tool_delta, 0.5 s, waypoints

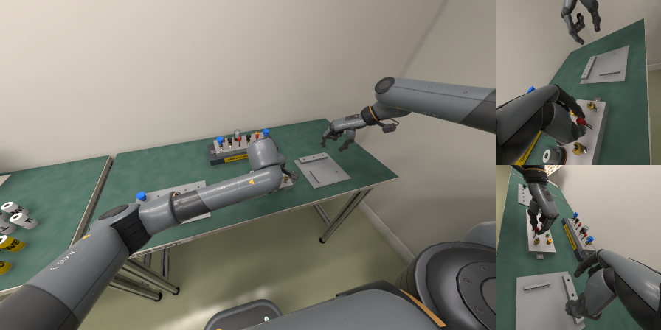R 327 397 504, -4 100 2, -88 -4 48, 29, tips 17 15 123, 26 77 125, 6 44 75, -13 40 67. L 104 468 406, 2 100 3, -45 3 -89, 0, tips 16 -36 123, 25 -59 124, 6 -45 64, -14 -43 56. Base. Head -14 45. Camera 536, 0 71 71, 100 0 0

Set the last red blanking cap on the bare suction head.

R500500500500500500501t500500500i500500500m500500499r500500500 L500500493500500499511t501512500i501490500m500501504r500501503 B500500500
